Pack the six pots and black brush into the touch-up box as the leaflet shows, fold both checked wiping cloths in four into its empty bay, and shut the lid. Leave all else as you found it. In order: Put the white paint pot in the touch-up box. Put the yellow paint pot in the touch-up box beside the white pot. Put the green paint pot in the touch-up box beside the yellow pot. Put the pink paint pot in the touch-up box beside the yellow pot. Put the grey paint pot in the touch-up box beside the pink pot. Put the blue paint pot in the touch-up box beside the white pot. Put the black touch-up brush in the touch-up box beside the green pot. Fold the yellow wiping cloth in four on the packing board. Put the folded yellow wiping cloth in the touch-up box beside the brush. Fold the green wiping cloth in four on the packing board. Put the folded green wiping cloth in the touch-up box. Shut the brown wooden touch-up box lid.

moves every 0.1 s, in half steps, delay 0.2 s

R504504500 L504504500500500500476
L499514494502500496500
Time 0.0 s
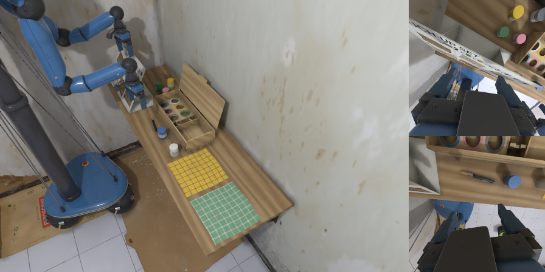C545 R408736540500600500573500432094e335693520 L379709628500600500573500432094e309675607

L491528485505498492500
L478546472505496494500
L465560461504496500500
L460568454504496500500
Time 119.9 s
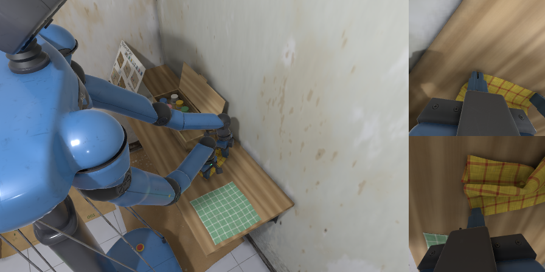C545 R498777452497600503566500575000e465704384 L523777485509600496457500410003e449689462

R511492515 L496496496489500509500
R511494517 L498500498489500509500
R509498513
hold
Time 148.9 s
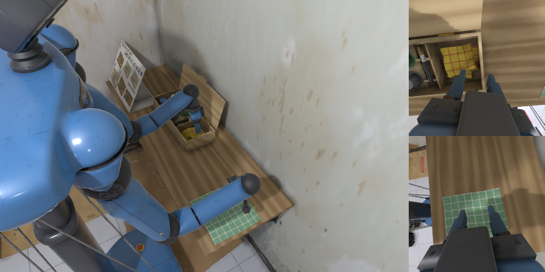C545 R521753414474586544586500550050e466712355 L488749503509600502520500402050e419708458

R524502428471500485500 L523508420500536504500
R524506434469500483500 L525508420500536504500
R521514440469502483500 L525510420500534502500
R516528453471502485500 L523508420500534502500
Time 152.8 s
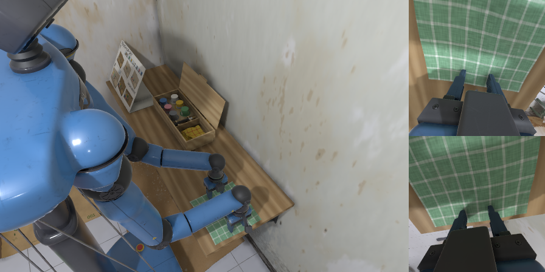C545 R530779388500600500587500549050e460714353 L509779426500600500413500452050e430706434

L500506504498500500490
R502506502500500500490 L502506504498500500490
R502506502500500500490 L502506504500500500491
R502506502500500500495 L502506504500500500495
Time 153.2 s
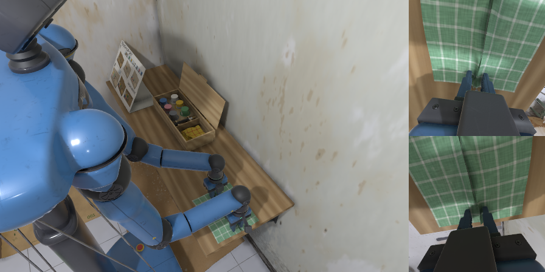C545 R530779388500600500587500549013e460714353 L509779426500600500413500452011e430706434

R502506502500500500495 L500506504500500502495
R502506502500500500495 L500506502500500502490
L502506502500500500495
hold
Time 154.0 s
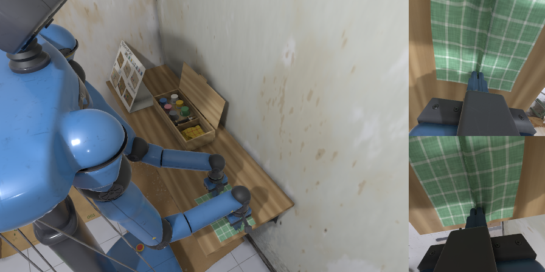C545 R530779388500600500587499549003e460714352 L509779426500600500412500452003e430706434

hold
R504482502 L501484506
R508460503 L505460510
R521444512 L521444518
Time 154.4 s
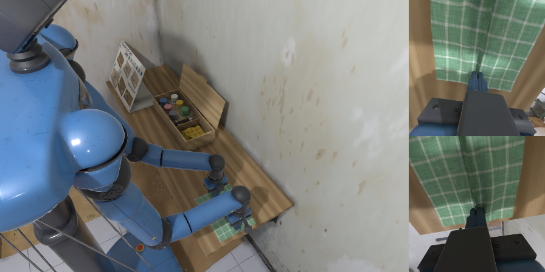C545 R530778388500600500587500549003e460714352 L509778426500600500412500452003e430706434

R534438521 L534438523
R546434526 L544436528
R552436529 L547438532
R554436531 L549438532
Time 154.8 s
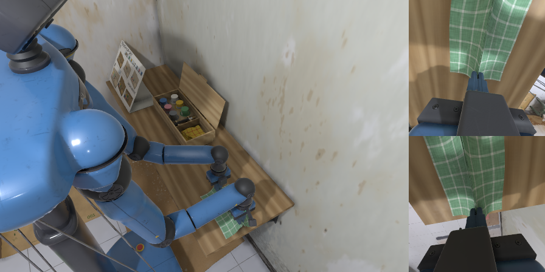C545 R535765390501600501587499549003e467712356 L514765429501600500412501452003e435703436

R546444526 L544444528
R517474510500500496500 L515476511502500496500
R489508493503500490500 L482512494505500490500
R469528483505500488500 L465530485507500489500
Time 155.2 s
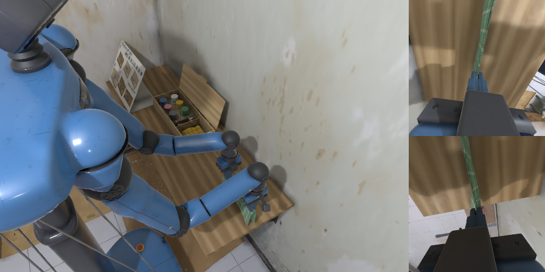C545 R545752396501600501587499549003e475708361 L524752435501600500413501452003e443699437

R464534481507500487500 L461536483507500489500
R464540481507500485500 L461542483509498485500
R466544481508500483500 L463546483512500483500
R467544483510500481500 L465546485512500481500
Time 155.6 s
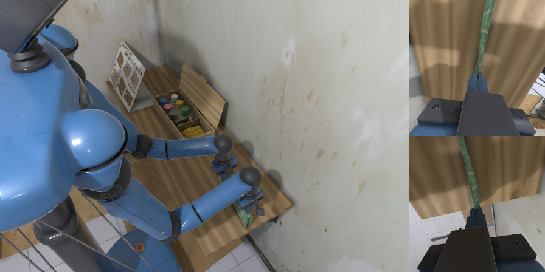C545 R538757392510599506587489549003e462713353 L517758431510599505413511452003e430706435

R466544481512500479500 L465544485510500481500
R464542481510500479500 L463542483510500481500
R464540481510500481500 L461542483512500479500
R467538483510500481500 L463538485512500481500
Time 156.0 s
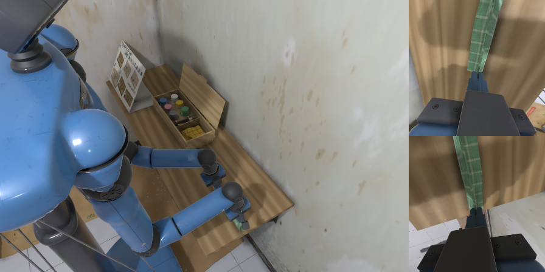C545 R531766388524596514584473547003e445715344 L510766427524596513416527453003e414712433

R471534485510500481513 L469534487510500483513
R475530488510500483500 L473530490510500483500
R479526490507500485500 L477528492507500485500
R486516495 L486518497
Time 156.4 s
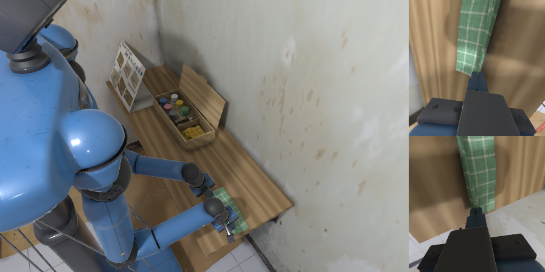C545 R524773384537591521579458545003e431714336 L502773423537591521421542456003e402714434

hold
R500504504 L500504502500500500500
R500504504500500500500
hold
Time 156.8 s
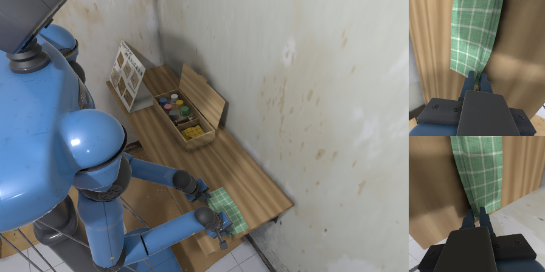C545 R521775382542588523577452543016e427713335 L500776421542588523423547457016e399715434

hold
hold
hold
R496492502 L496492500
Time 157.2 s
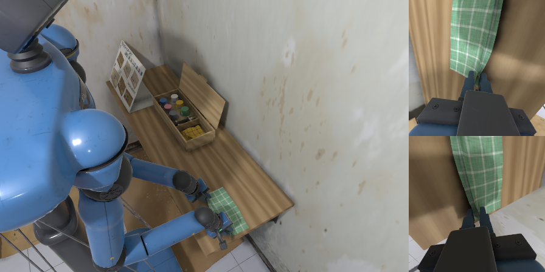C545 R521776382542588523576452543016e427713335 L500776421541588523423548457016e399715434

R488478499 L490478497
R480462494 L483464492
R477452490500502500500 L479456490
R485458487502510502500 L487462491498492500500
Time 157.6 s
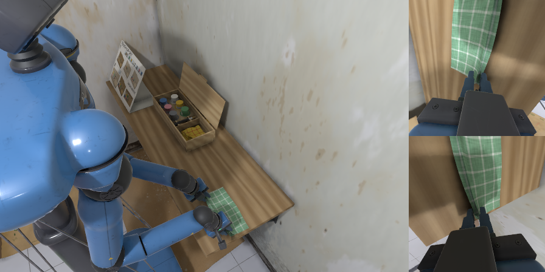C545 R520772381542588523577452543016e424712333 L498772420541588523423547457016e397715435

R497470486503520506500 L499476492494482501500
R509480487507528509500 L509488493492474503500
R515488487507532511534 L514498495490470505540
R517492487507532513500 L516502495488468503540
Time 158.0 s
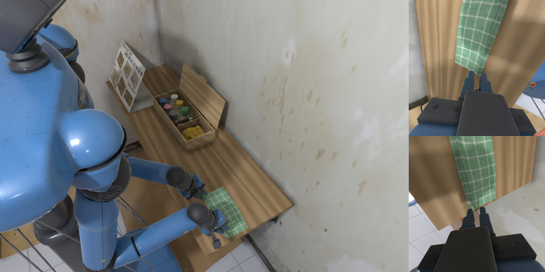C545 R517763377542588521582453533016e422712333 L495764418539589524428546449016e399715434

R515492485507534511500 L516504495488466503540
R515490485507534511500 L516504495488466505540
R515490485507534511500 L516502495488468503540
R515490485507534511500 L517502493490468503500
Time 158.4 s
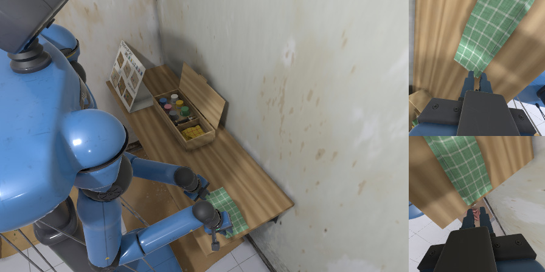C545 R520760373539591516591460508024e425713336 L499764416530592525442539428028e407714431

R515490487507534511500 L517502493490468505500
R515490487509534511500 L519502494488468505500
R515490485509532511500 L518504496488468503500
R515492485507532513500 L516504495488468503500
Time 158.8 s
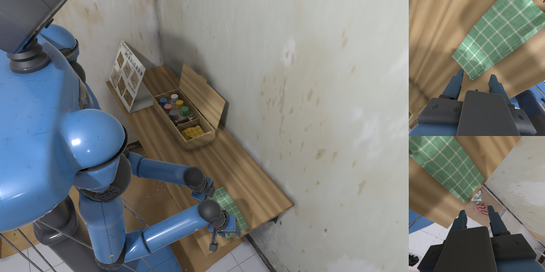C545 R524757369535593512593468481050e429714339 L503764414521595524461530413060e415711429

R515490487507534513500 L517502493488468503500
R515490487507534511500 L517502491488466503500
R515490487507534511500 L517502493490466503500
R515492487507534511500 L519502494490468503500
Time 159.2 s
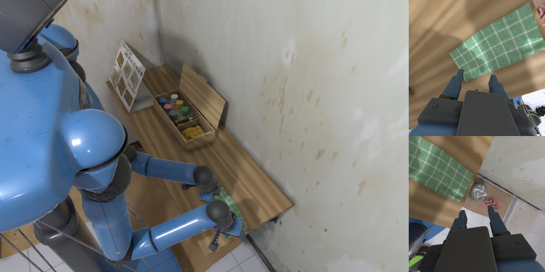C545 R527754365530595510587478456050e435715341 L506764412514597519484521404060e423709427

R517490487507534511500 L519502494488468503500
R515490485507532511500 L517502491488468503500
R515490485507532511500 L517502491488468503500
R515490487507532511500 L519502494488468503500
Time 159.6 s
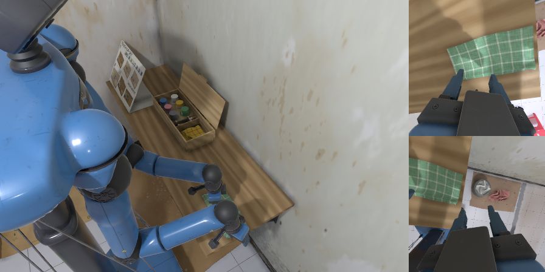C545 R531752362524597509574488433050e441715343 L510764410507599514509513401060e430706426

R513492489507532511500 L519502494488468503500
R513494493505526508500 L519502492488468503500
R508496495503518506500 L517502491490470503500
R504498498 L514502495492476503500
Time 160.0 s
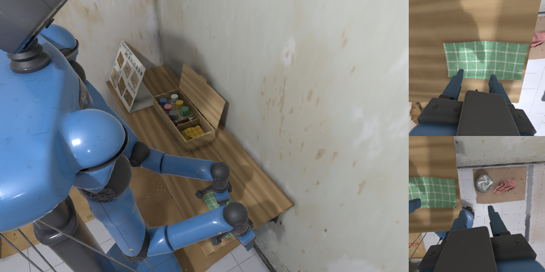C545 R533749358519598510556497417050e447715344 L514764407502600506534505406060e436702426

R502500502500502502500 L508502499494484501500
L504500500496492500500
R500502504500500500500
hold
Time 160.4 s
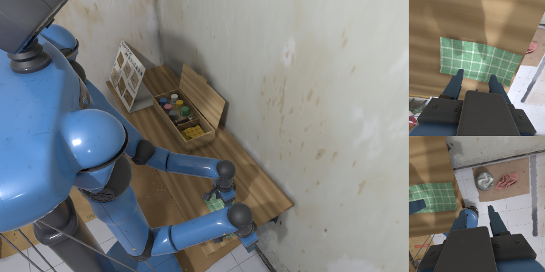C545 R534748357517598510551500414050e449715345 L517764406500600501548500413060e439701426

hold
L504522502500502500500
L508540503500504500500
L508548503500506500500
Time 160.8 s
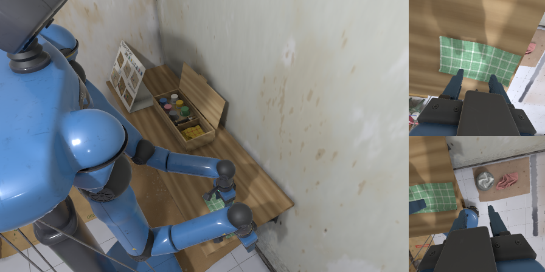C545 R534748357517598510551500414050e449715345 L517764406500600500549500413060e439700426

L508548503498508500500
L508542503
L506532503500502500500
L504522502500502500500
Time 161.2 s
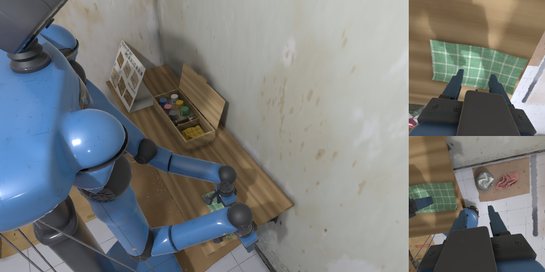C545 R534748357517598510551500414050e449715345 L518775406500600500544500410060e443698426

L500516504500502500460
L500510504500500500460
L500506502500500500460
L500506502500500500490
